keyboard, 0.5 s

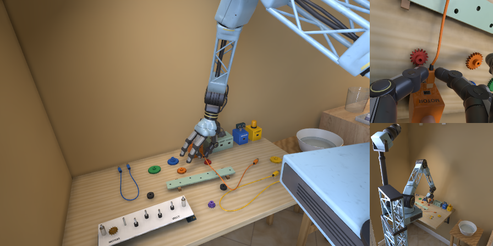R 45 559 823, -22 97 -12, -84 -25 -48, 8, tips 0 -17 175, 30 95 176, 0 15 178, -30 95 176. Camera 610, -3 43 90, 100 7 0

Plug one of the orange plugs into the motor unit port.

> a5 f2 w14 q2 x8
